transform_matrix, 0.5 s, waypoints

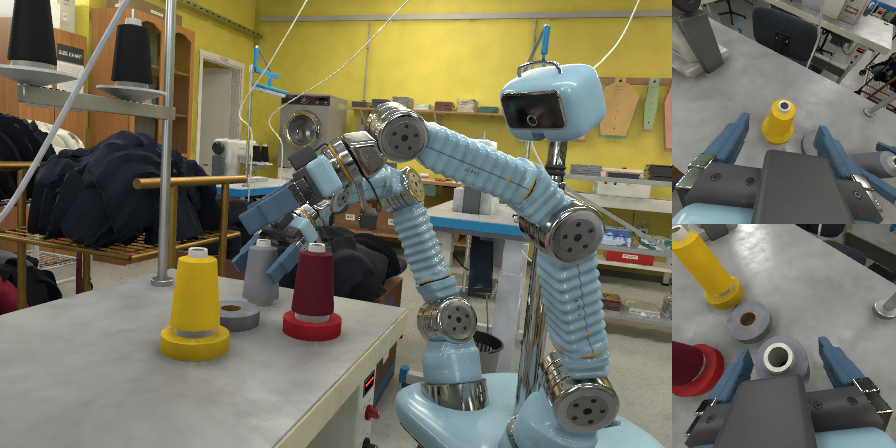R 597 -71 867, 72 28 -64, 36 -93 0, 94. L 673 161 994, 77 -30 -57, -36 -93 0, 94. Camera 886 887 1090, -42 -90 -13, -91 41 7
right matrix: 0.600 0.357 0.716 0.597 0.227 -0.934 0.276 -0.071 0.767 -0.003 -0.641 0.867; gripper: 0.094
left matrix: 0.536 -0.357 0.765 0.673 -0.201 -0.934 -0.295 0.161 0.820 0.005 -0.572 0.994; gripper: 0.094

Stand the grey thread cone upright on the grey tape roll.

right matrix: 0.598 0.358 0.718 0.598 0.227 -0.934 0.276 -0.070 0.769 -0.002 -0.639 0.865; gripper: 0.057
